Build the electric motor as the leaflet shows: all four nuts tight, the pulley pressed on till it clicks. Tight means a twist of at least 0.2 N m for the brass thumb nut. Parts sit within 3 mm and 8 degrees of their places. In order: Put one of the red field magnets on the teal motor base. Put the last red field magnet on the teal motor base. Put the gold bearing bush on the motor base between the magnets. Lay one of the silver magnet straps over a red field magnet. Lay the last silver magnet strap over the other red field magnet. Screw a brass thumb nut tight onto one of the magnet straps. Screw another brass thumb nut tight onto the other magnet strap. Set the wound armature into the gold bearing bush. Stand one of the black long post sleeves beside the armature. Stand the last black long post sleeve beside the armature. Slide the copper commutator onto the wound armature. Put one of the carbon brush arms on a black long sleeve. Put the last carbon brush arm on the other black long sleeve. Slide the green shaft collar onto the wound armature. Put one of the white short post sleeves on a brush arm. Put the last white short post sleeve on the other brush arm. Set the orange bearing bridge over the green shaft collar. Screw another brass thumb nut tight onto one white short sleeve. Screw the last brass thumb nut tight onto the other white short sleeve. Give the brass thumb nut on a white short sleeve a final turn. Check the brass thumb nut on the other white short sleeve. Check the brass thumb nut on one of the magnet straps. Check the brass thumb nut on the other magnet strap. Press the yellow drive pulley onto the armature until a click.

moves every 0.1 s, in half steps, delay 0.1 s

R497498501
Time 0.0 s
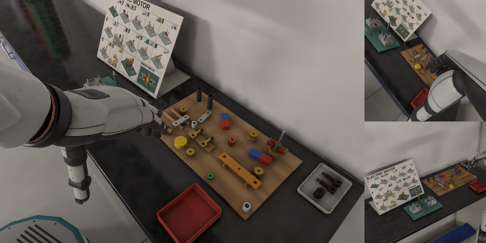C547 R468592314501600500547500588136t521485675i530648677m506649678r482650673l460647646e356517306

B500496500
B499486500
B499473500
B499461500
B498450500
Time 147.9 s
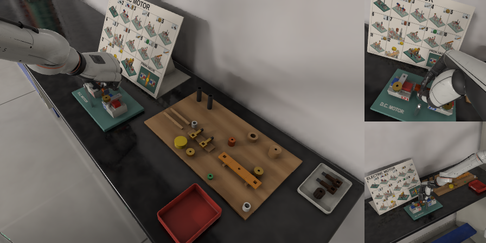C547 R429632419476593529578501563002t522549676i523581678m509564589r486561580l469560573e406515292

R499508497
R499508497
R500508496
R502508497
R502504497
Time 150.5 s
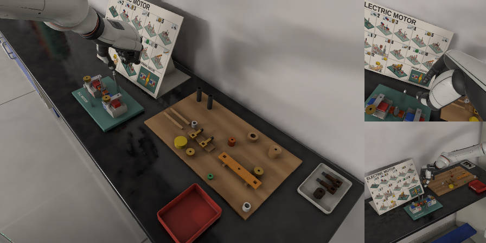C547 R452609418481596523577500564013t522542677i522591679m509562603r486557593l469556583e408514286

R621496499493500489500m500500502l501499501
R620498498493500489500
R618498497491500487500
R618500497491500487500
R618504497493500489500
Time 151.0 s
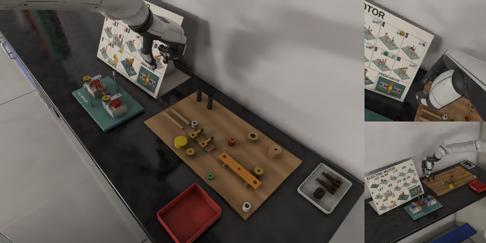C547 R485609418490598514577498564013t522542677i522591679m509562605r486557594l470555585e419519295

R613516498495500490500
R604528497495500490500
R579542498496500491500
R553550498
R527548498500500496500
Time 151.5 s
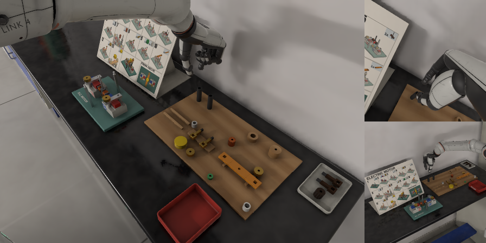C547 R512617418496600508576497565013t522542677i522591679m509562605r486557594l470555585e432529305

R510540499
R500520500
R497508498
hold
hold
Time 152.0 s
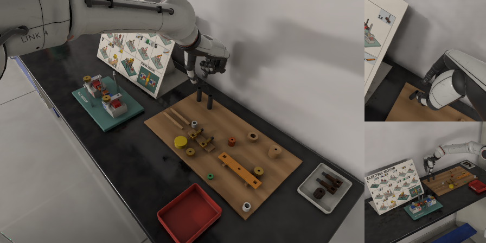C547 R515624418498600509576496565013t522542677i522591679m509562605r486557594l470555585e435532307

hold
hold
hold
R501500498
hold
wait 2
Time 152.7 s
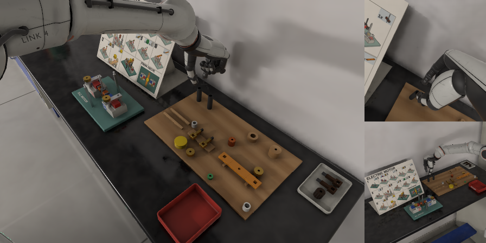C547 R515624418498600509576496565013t522542677i522591679m509562605r486557594l470555585e435532307

R498510496
R498526496
R499544497
R499550497
R499540497
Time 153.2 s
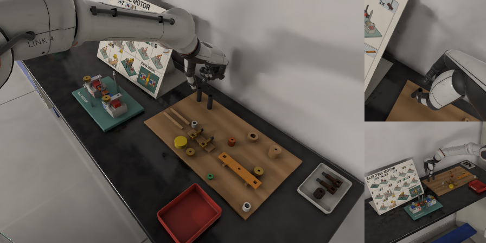C547 R515631418498600508576496565013t522542677i522591679m509562605r486557594l470555585e436533308

R499524497
R499512497
hold
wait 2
Rt500505500i501493500
hold
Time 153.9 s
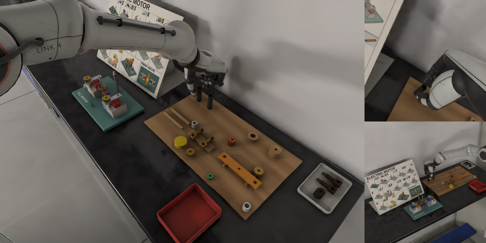C547 R515636418498600509576496565013t522542677i522591679m509562605r486557594l470555585e437535310

Rt500505500i501493500
R499498497500502500500t500505500i501493500
Rt500501500i500497499
R498498499t500507498i501491497m500500498r500501498l500501498
Rt501514495i502485494m500500495r500500496l501500496
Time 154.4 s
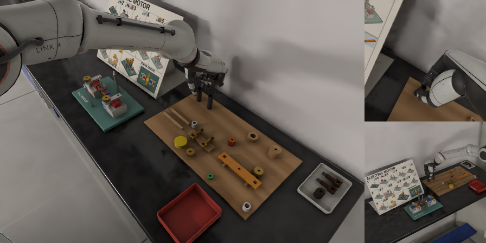C547 R515636418498600509576496565004t522547677i523583679m509562605r486557594l470555585e437534310

Rt502520493i503482493r500500496l501501496
Rm500500495r500500496l501501496
R499494497i503482494m500500496r500500496l501501496
R499478497m500500496r500500496
R497458498m500500496r500501496l500501497
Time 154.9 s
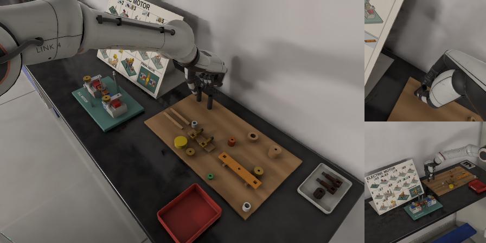C547 R515636418498600509576496565002t522549676i523581678m509562599r486557588l470557579e437534310

R483438496i503481493m500500496r499501496l500501497
R463430495500498500500m500500496r499501496l500501497
R433428493m500500496r499501496l500501497
R410436493m500500496l500501497
R395446490
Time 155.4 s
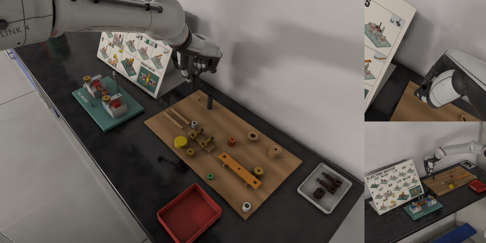C547 R507621417498600509576495565002t522549676i523581678m509562593r486558582l469558574e430527304

R388454490m500501497r500502499l500501499
R382460489
R383466490
R380468490m500501500r500502499
R382468489
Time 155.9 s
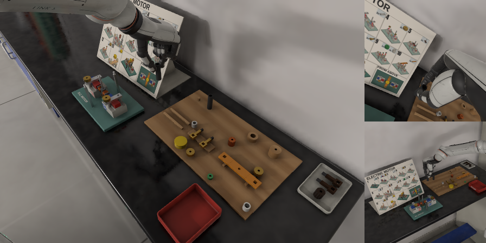C547 R477609415499600510576494565002t522549676i523581678m509564589r486560580l469560572e415517292

R382468489
R382468489
R382470489
R382472489
R386484489
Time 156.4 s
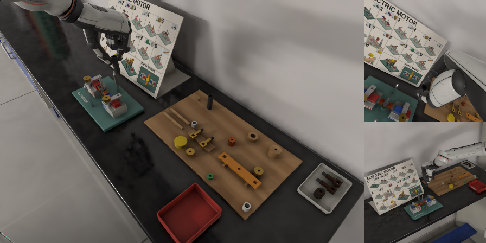C547 R444600412499600510576495565003t522549676i523581678m509564589r486561579l469560572e404512282

R392498491
R417524492
R442542494
R472546496
R492538497
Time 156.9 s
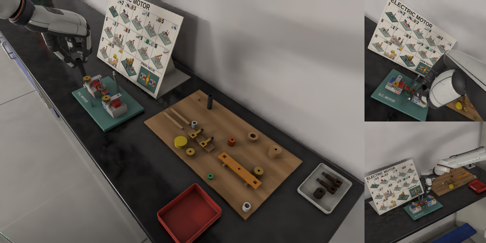C547 R420603410499600509576495565003t522549676i523582678m509564589r486561579l469560572e400511279

R499524497
hold
hold
hold
hold
hold
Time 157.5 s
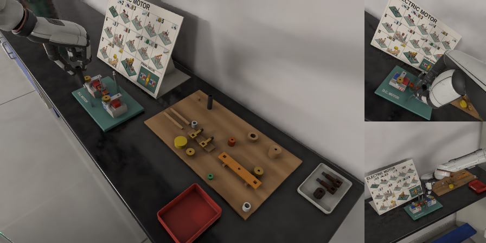C547 R418608410498600508576496565003t522549676i523581678m509564589r486561579l469560572e399512281

R502498497
R504498498
hold
R502498497
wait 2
R501498498501500498500
R499502497
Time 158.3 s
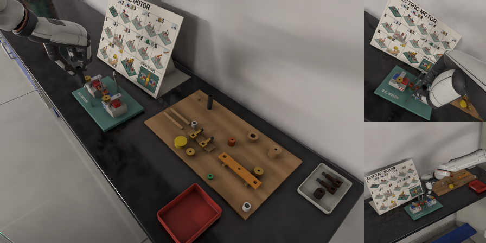C547 R419608410498600508576496565003t522549676i523581678m509564589r486561579l469560572e400512281

R499504497501500498500
R499506497
R501508498
R501510498
R502508497
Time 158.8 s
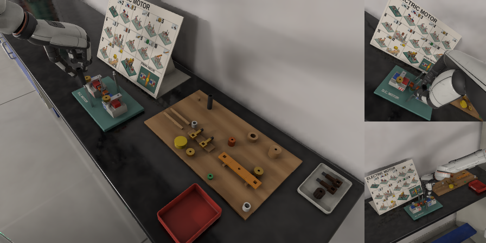C547 R418610410499600509576495565003t522549676i523581678m509564589r486561579l469560572e399512281

R500508496
R502508497
R501508498
R501508498
R501508498t500518495i503481493
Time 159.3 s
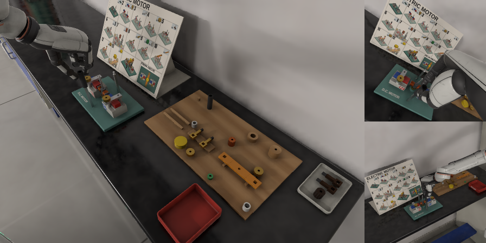C547 R418613410499600509576495565003t522549676i523581678m509564589r486561579l469560572e399512282

R501506498
R501506498
R499506497
hold
R502498497
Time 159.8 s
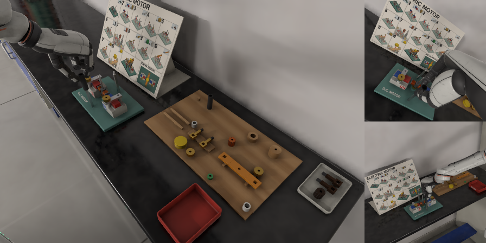C547 R418615410499600509576495565003t521549676i523581678m509564589r486561579l469560572e399512283

hold
hold
R501514498
R501534498
R501548498
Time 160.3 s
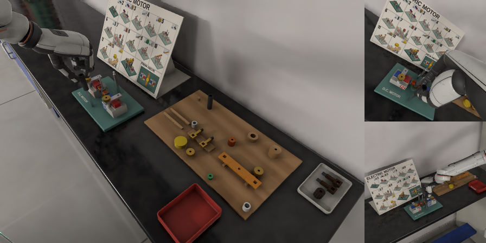C547 R418616410499600509576495565003t521549676i523581678m509564589r486561579l469560572e399512284

R502552497
R500554496
R502554497
R501544498
R501532498
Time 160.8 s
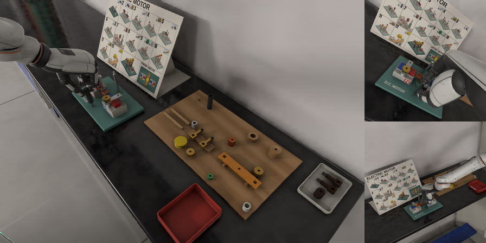C547 R418631410499600509576495565003t521549676i523581678m509564589r486561579l469560572e399515290

R499516497
R502504497501500498500
hold
hold
Rt501514496i502486495
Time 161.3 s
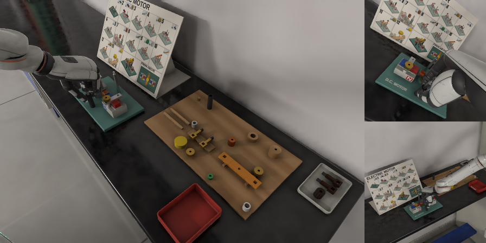C547 R418635410499600509575495565003t521549676i523581678m509564589r486561579l469560572e399515292

R501498498500498500500t501505499i501495499
R501498498500500500500t500499500i500501500
Rt500499500i500501500
Rt500498500i500502500
R502496497t500498500i500502500
R502478497t500495500i499507500m500499502r500499502l500499502
